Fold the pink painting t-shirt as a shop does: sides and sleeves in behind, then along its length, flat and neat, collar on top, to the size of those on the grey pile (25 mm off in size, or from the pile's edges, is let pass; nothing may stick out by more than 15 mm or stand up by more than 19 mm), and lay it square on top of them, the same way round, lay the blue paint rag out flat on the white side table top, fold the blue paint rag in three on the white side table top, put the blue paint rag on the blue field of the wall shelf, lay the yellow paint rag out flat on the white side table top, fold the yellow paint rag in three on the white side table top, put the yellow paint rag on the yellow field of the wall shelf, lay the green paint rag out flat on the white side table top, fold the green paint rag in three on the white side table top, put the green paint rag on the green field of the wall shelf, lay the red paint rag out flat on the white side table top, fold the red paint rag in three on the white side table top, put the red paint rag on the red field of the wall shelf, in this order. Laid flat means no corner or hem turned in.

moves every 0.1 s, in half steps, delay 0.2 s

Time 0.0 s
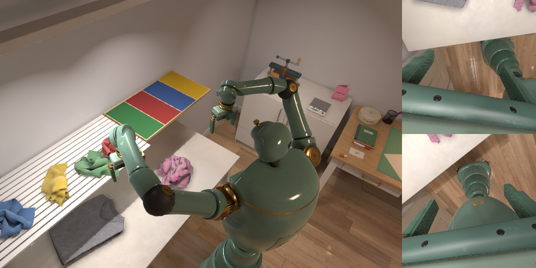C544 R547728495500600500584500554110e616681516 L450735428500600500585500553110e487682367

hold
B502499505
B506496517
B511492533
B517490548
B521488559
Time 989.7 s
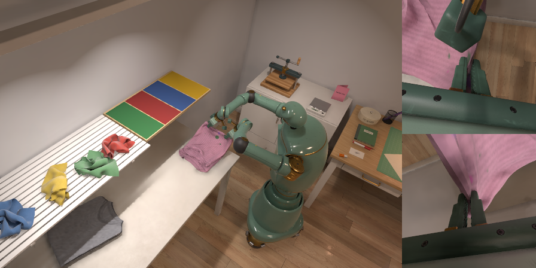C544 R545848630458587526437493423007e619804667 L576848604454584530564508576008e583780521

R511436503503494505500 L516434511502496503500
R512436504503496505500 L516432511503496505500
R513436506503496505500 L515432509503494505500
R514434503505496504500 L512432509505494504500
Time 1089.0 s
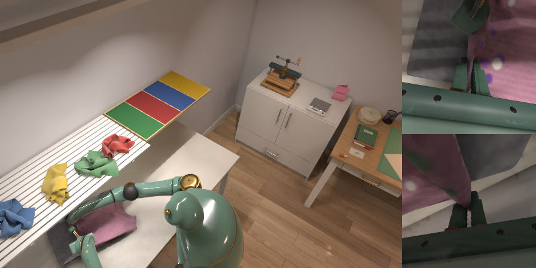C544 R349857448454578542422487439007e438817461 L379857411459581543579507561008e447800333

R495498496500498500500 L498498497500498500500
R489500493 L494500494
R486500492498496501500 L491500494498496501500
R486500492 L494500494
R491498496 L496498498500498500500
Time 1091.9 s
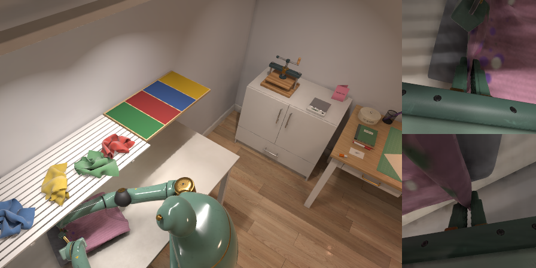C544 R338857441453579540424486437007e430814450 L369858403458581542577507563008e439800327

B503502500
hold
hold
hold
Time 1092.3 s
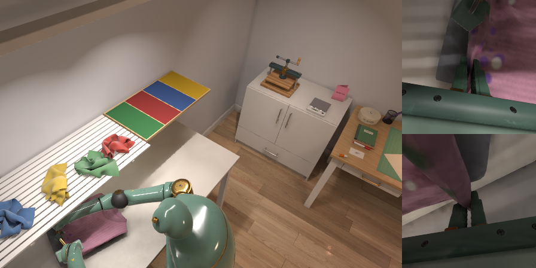C544 R335857439453579540424486437007e427814447 L367858401458581542577507563008e436800325

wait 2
B501501500
B504503500
B508505500
B509505500
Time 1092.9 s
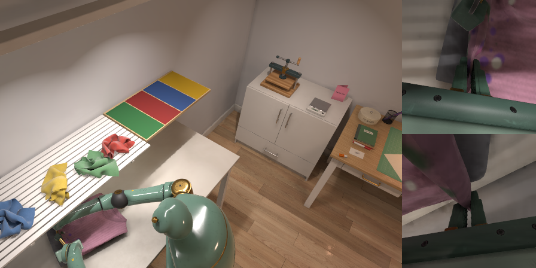C544 R335857439453579540424486437007e427814447 L367858401458581542577508563008e436800325

B508505500
B505503500
hold
hold
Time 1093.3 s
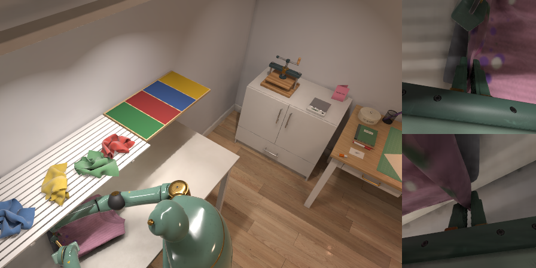C544 R332858436453579540424486437007e424814445 L363858399458581542577507563008e432800322

hold
hold
hold
hold
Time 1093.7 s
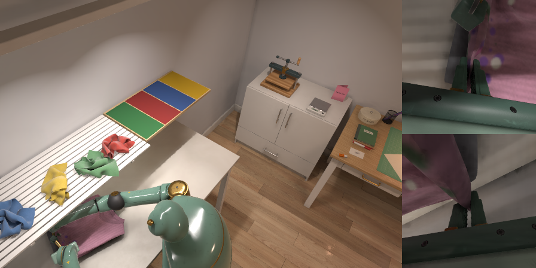C544 R331857436453579540424486437007e423814445 L363858399458581542577507563008e432800322

R502506499 L500506500501500497500
R502516499499500503500 L499516498502500496500
R500520500499500506500 L499522498502502496500
R500520500 L498520497501502494500
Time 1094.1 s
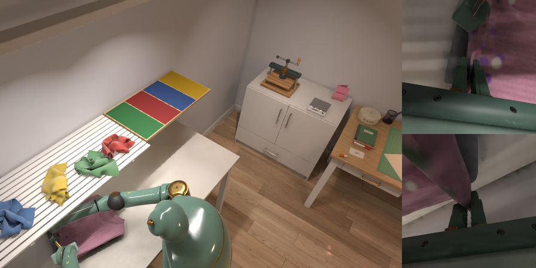C544 R332859436452578540424486437007e424815445 L363859399460581542577506563008e432802323

R500520500499502503500 L499518498503500493500
R499518498500502504514 L499516498504500495514
R498510497499500506500 L496508498
R494500494496500509520 L494500494500500500518
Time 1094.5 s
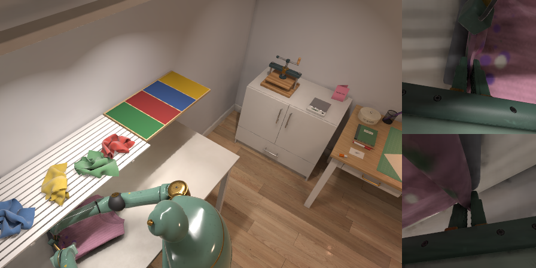C544 R331864436450577540424483438019e424818445 L362864398463582544578501563022e432806323

R489492490496500509500 L490494492498500501500
R485490488496500509507 L485488488497500502506
R483484484496500509500 L481482488498500504500
R484476486496502509500 L482474486498500504500
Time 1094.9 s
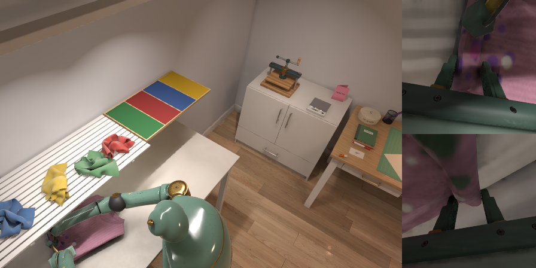C544 R329863434445574538425477438046e424818444 L360863396463582544578502563046e432806324

R498464485496502509500 L498462485496500505500
R515456486496500509500 L514454484
R516468495 L514468492
R507488500
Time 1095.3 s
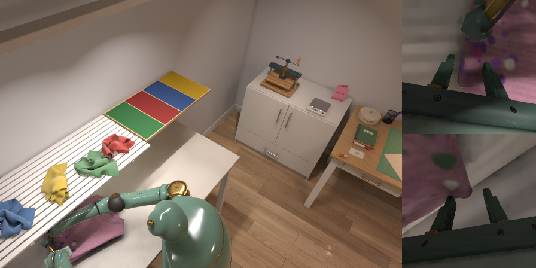C544 R328856430441572537426470439046e424817447 L359856393460582542578505563046e432802321

hold
hold
hold
hold
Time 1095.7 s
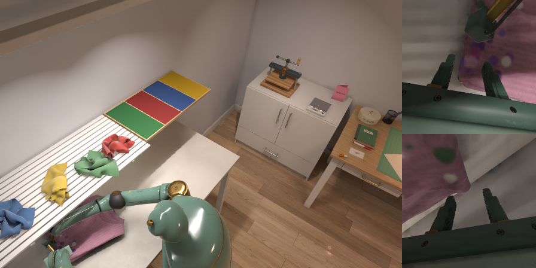C544 R329855430440571537426469439046e424817448 L359855393461582542578505563046e432801320

hold
R499494510500502504480 L509498499499502498484
R498490523501504506462 L517496497499504494467
R496490528501506506500 L520494497500504493500
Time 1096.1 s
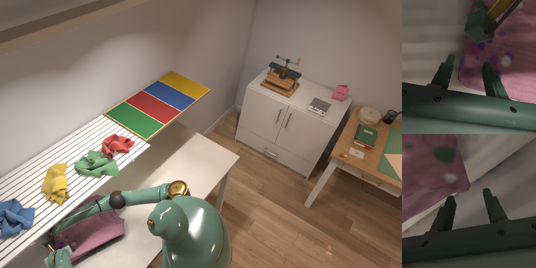C544 R329855431440571537427469440043e424817448 L359855393461582542578505563045e432801320

R496494524499504506500 L519500500500504493500
R496518512 L511522498e500506500
R495542503501502502500 L502546496501500497500
R494550494 L496552493
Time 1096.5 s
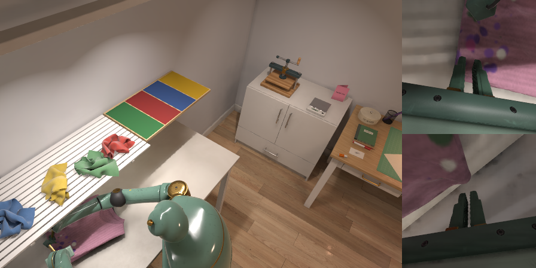C544 R328853436438569538426466442006e424818452 L363855392466584543580502560013e433800319

R495544492 L493546493
R497526495 L495528496
R498510497 L498512497
R498494497 L498496497
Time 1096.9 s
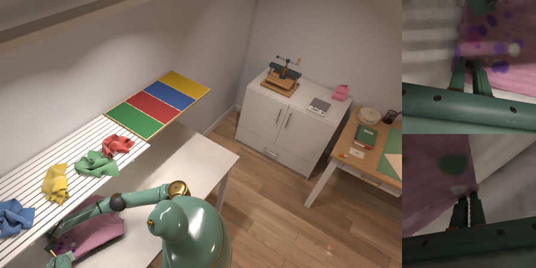C544 R326864435438568540426466442006e425820446 L362865391467584543580500561013e433807320

R499478498 L499480498
R501448502 L500452500
R505428504 L502430503
R505448504 L503448505
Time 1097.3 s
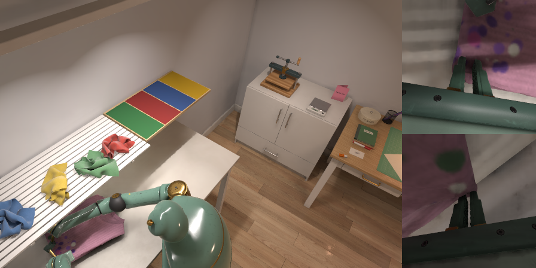C544 R326859435438568539426466442006e424819447 L361861391467584543580501561013e433804319

hold
hold
hold
B499500499
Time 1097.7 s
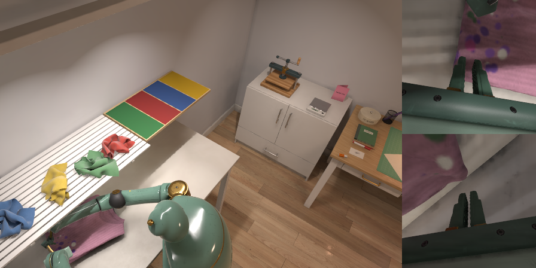C544 R326853435438568539426466442006e424817449 L361854391467584543580501561013e433801319

B492500491
B479500476
B465500460
B454500445
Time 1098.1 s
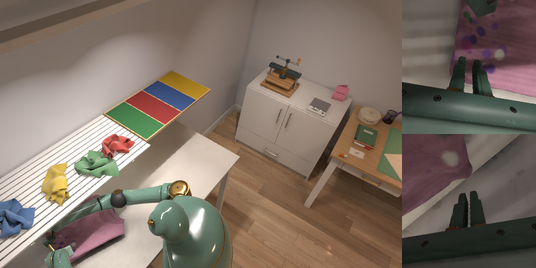C544 R329853439439568541424466444006e426816450 L363855394468584544581500559013e433801320

B447503435
B444505431
B446502438
B452500446
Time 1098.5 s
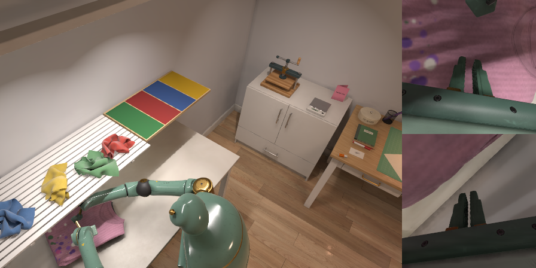C544 R362852475447568550416466458006e455816467 L388854425475584548590501544013e442801337

B463499458
B476498473
R496502498 L495502496
hold
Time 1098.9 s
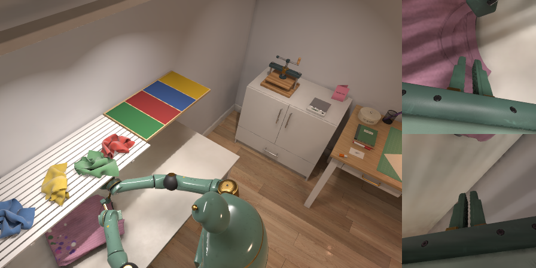C544 R396852500455568558411466471006e492817480 L414854447483584552595501530013e456801355

hold
R503498501500500500500
hold
hold
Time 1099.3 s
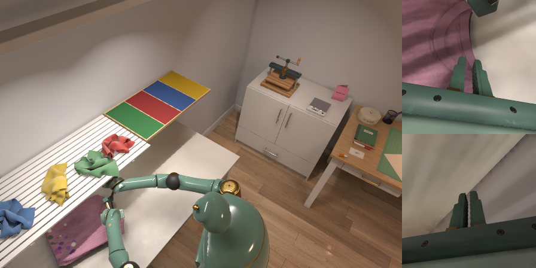C544 R396853501455568558410466471006e493817480 L414854447483584552596501530013e456801355

hold
hold
hold
R506498487498502504503 L500498493499504506505
R513498471495504508507 L498496482499508510500
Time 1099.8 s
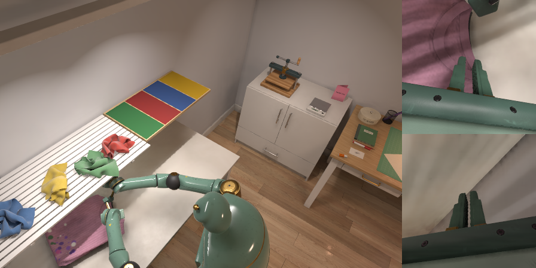C544 R396852501455568558411466471006e493817481 L414854447483584552595501530013e456801355

R521496454493506511500 L499494472499514517500
R528494443492510514504 L498494463498518523503
R530494439491512515500 L497494462497520525500
R531496433489510516505 L497494462497520525504
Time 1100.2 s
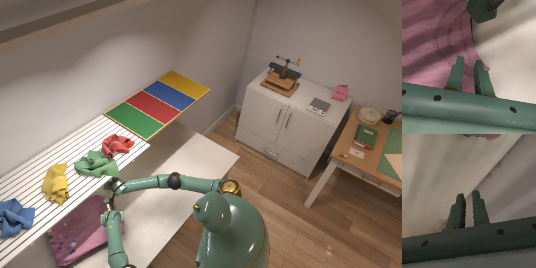C544 R400852493453567557412459476017e495822483 L414854443479583552597511522021e455800348

R529498433489510516500 L497494462496520524500
R525498435491510515504 L496494460496520524503
R526496432491510515500 L496494460497522525500
R529494433489512516505 L496494460497522525503
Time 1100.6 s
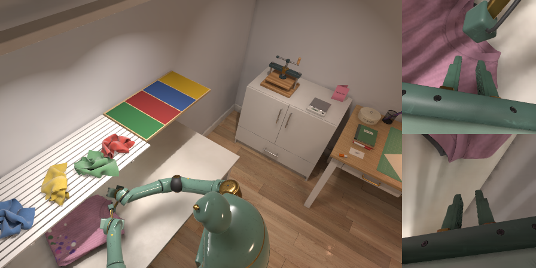C544 R405851481449566556416448485022e497827483 L413853435473580554596527509025e455800340

R530496434489512516500 L498494463497520525500
R529498433491510515500e502524468 L498494463497520525500
R528498431491510515500 L497496462496520524500
R527496434491510515500 L496498463498518523500e509500457
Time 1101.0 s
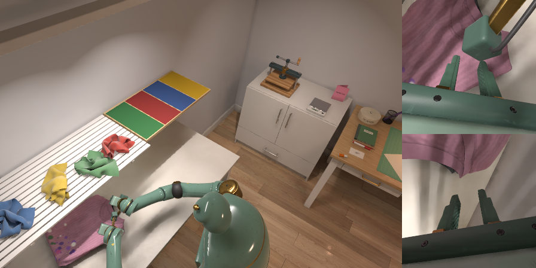C544 R411851467446564555422437496031e498834477 L412851427466575557589546493031e456801329

R529500437489510516500 L497502464499520524500
R527502438489510516505 L498502463497520525505
R526502436491510515500 L498502463497520525500
R526504436491512515497 L498502463497520525500
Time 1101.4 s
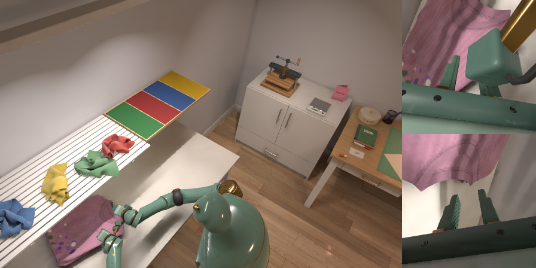C544 R418851450441561553432427508031e500842467 L411851417461569561575563477031e458802316

R526504436491510515500 L500504462496520524497
R526504436489510516500 L500504462496520524500
R527504438489510516500 L498500463497520525500
R529504437491510515500e514512451 L498500463497520525500
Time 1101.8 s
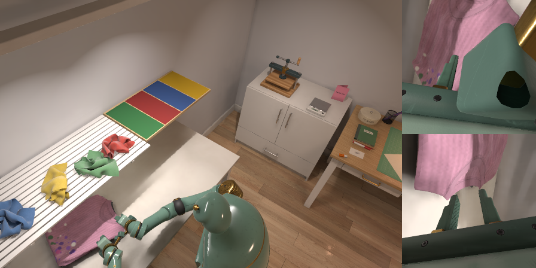C544 R423851438439558554441422518033e501846458 L411852410459564565559573466036e461804309

R529504437491510515500 L497502462499520524500
R527504438491510515500 L500504462498520523500
R522502449491508512500 L500504469498516520500
R515502467494506509500 L500500481498510513500
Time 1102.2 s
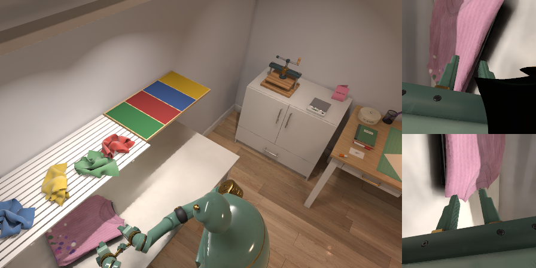C544 R429853424436555554452417528033e505850447 L410852402457557570538582457033e465804301

R508502486 L500498493499504506500
R504500495 L501498497
R502498499
hold
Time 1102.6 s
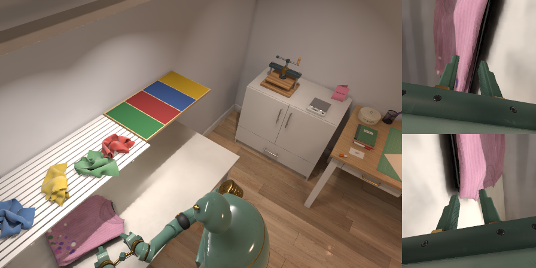C544 R433853416435553555459415534033e507851440 L410853398458553573526585453033e467804297

R500500500 L501500502
L501502502
Re500488507 Le500490504
R500500500e504478510 L502500499500502500500e503484508
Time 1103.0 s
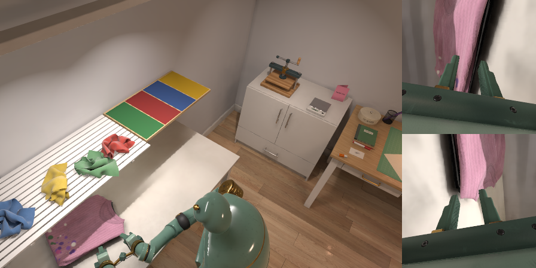C544 R433854416435553554459415534033e507851440 L410853398458553573526585453033e467804297

Re507470507 Le504482510
R503502501500500500500e508468509 L502502499500500500500e505484511
Re508464509 L500502500e506480513
Re510458508 Le506478513
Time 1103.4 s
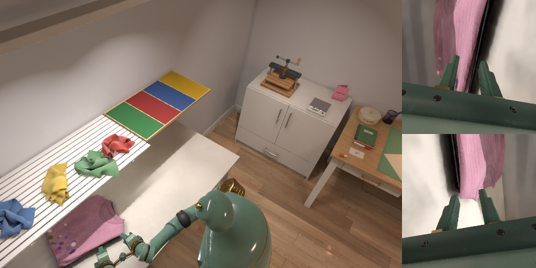C544 R432853416435553555460415534033e508845442 L410853398458553574526585453033e468800299

Re510456505 Le505476516
Re509456504 L502500499e505474516
Re508458502 Le505476516
Re508460502 L500498500e505476516
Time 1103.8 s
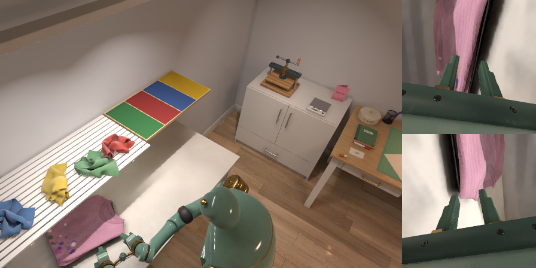C544 R433853416435553555460415534033e510838443 L410853398458553574526585453033e469796301

R502498499e507466500 Le502478515
Re506472499 L502496499e503480512
Le503484508
R502496499
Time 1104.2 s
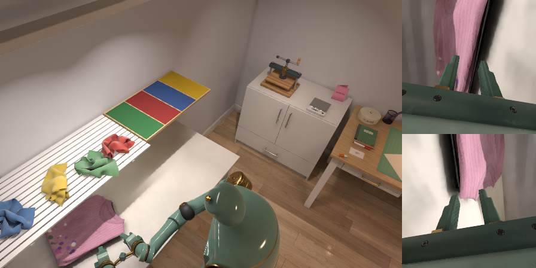C544 R433854416435553555460415534033e512828443 L410853398458553574526585453033e470790306

hold
R500498500
hold
hold
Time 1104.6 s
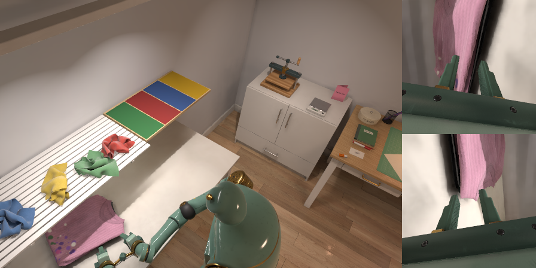C544 R433853416435553555459415534033e512826443 L410853398458553573526585453033e470789306

hold
R499506503 L498504501
R496514505 L495512503
R494524509 L493522507
R492532510 L490530506
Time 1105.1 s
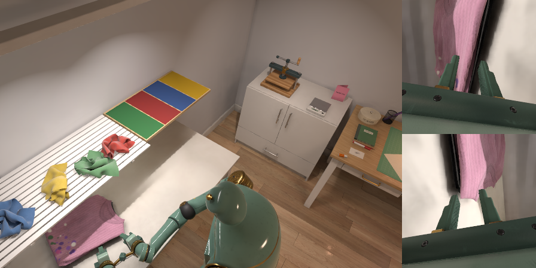C544 R432854416435553555459415534033e512826443 L410854398458553573526585453033e470789307

R492536510 L491532508
R490534511 L488532507
R489530512 L486528511
R486522516 L484520517
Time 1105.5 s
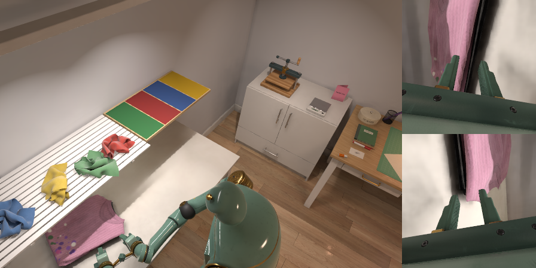C544 R430862419435553555460415534033e512826443 L407861399458553574526585454033e467789315

R483514522 L482514523
R479508527 L479508527
R477502531e488484515 L477500531
R477500531 L475498532
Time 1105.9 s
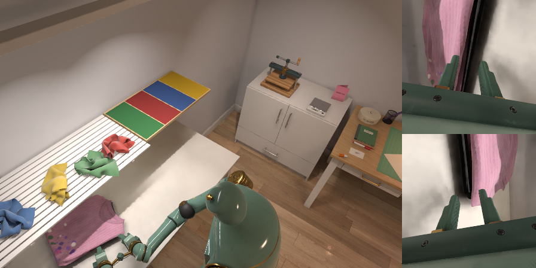C544 R427866422435553555459415534033e511825444 L404865403458553574526585453033e465790322

R481498526 L479496527
R489500516 L487498517e501510521
R495498508 L493498507
hold
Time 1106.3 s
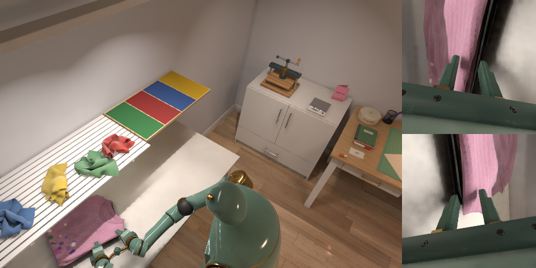C544 R422867428435553555459415534033e509822446 L399865409458553574526585453033e464789333

hold
R500500500500500500483 L503500501500500500484
hold
R500498500 L500498500
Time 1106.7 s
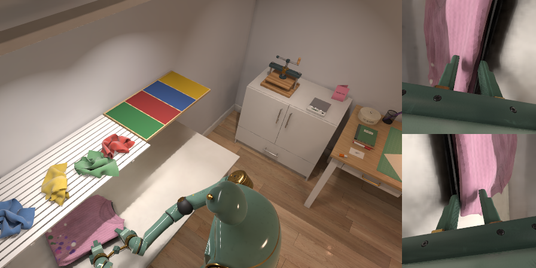C544 R422867429435553555459415534033e509822446 L398865410458553573526585453030e464790334

hold
hold
hold
hold
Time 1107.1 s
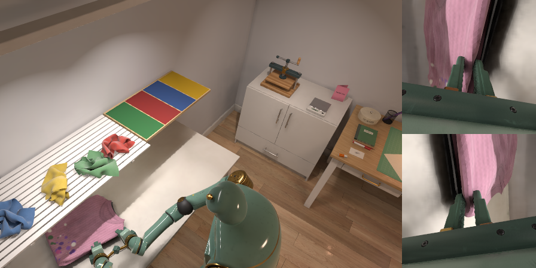C544 R421867429435553555459415534016e509822446 L398865410458553574526585453017e464790334

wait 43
R502498499501500502492 L502498499500500500492
R502498499501500502492 L502498499500500500492
R502498499500500500500 L502496499501500502495
R500498500500500500495
hold
hold
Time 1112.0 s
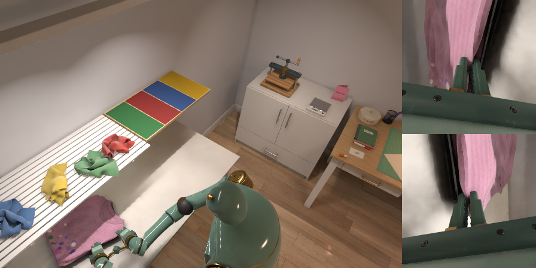C544 R421867429435553555460415534006e509822446 L398865410458553574525585454003e464790334

hold
R501498502 L501498502
R501496502 L501496502
hold
hold
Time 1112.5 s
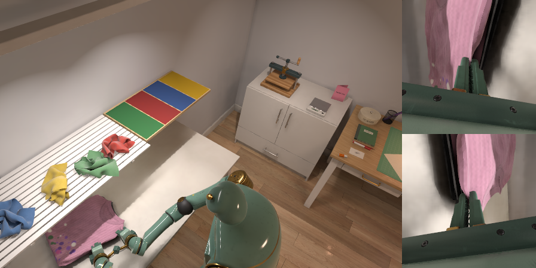C544 R421866429435552555460415534004e509822446 L398865410458553574525585454003e464790333

L500498500
hold
R500498500
R499492503 L499492503
R498486504 L497486507
R495478508499500498500 L494478509497500499500e498488504
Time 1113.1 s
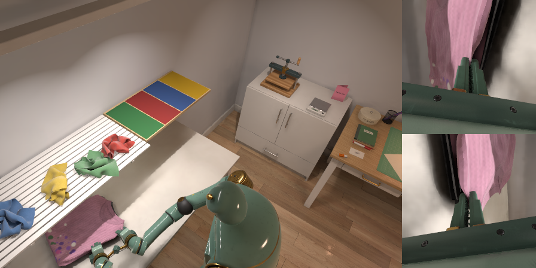C544 R421866430435553555460415534004e509822447 L398864411458553574525585454003e464789334

R494472509 L490472511
R491470512 L487472513
R489474516 L486474516
R487480517 L487480517e498494515
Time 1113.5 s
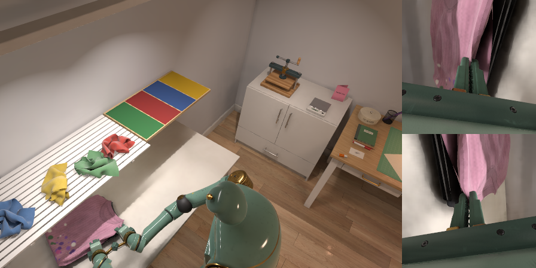C544 R420861431435554554459416534004e508821449 L396860413458554573525584453003e463787335

R486488516 L489486516
R490502511 L493500511
R497514507 L497512507
R503524498 L503524498
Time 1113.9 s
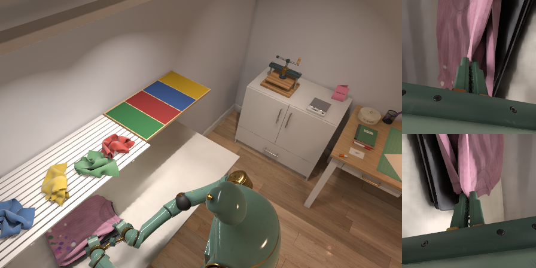C544 R417858435436554555459416534004e506819451 L393857416458554573526584453003e463785340

R507528493 L506526494
R506522491 L507524493
R506514494 L506516494
R505508497 L502508496
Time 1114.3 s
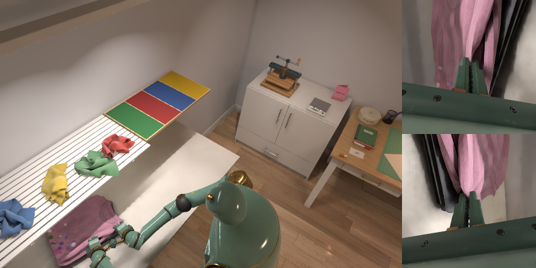C544 R417864434435553555459415534004e507820449 L394862416458554573525584453003e464790340

hold
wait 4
L501500502
hold
hold
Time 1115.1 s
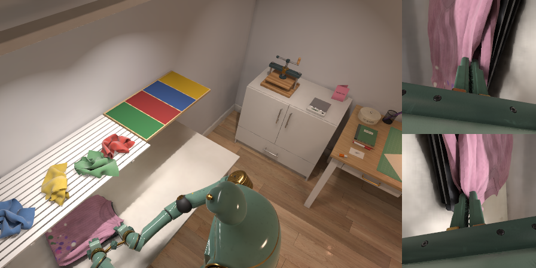C544 R418865433435553555459415534004e508821449 L395863415458554573525584453003e464791340

hold
R500500500500500500515 L502502499500500500514
R500502500500500500514 L501502497
R505500497 L503500493
R511498491 L507496489
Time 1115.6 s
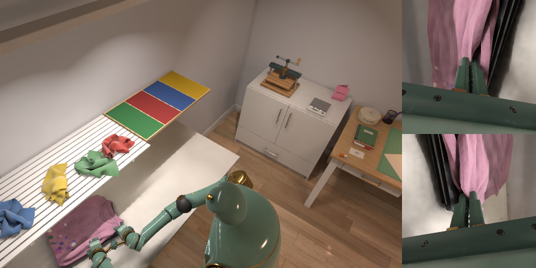C544 R418865433435553555459415534018e508821448 L395863415458554573525584453017e464791340

R517496485e504502502 L512496481
R522494482500500500506 L514494477500500500507
R527490479 L520492471
R534486474500500500511 L523486465500500500508
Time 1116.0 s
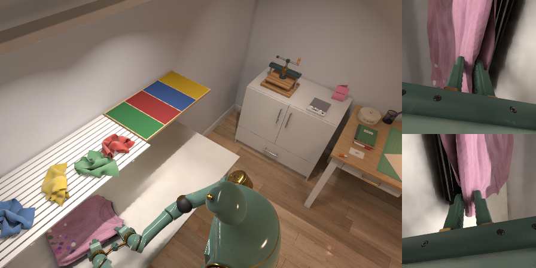C544 R420864431435553555459415534018e508821449 L396863412458554573526584453024e464791336

R539472468 L526474458
R542464465 L528462454
R533462470 L523460462
R524468478 L516468473
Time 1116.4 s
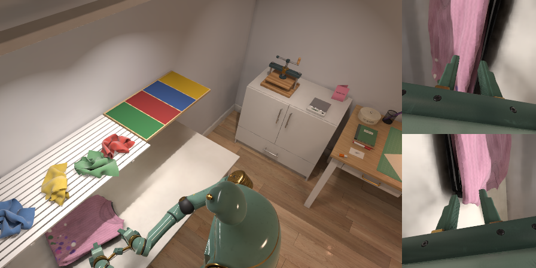C544 R428860425435553554459415534033e511825449 L401859404457554573526584453032e465788323

R513482490 L509480488
R505494497 L504494495
hold
hold
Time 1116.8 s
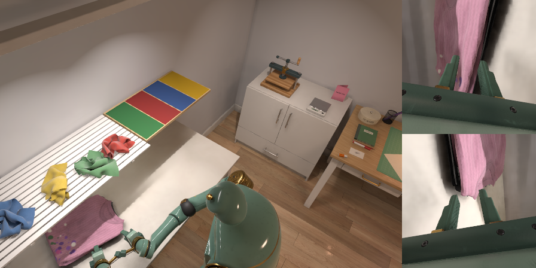C544 R432855421435553554459415534033e513827447 L404853399458554573525584453032e466783314

R512498511496500500500 L510494501
R526494526488502500500 L520488502
R541490543479502501500e528532560 L530482503
R551484555474502500500 L538478505
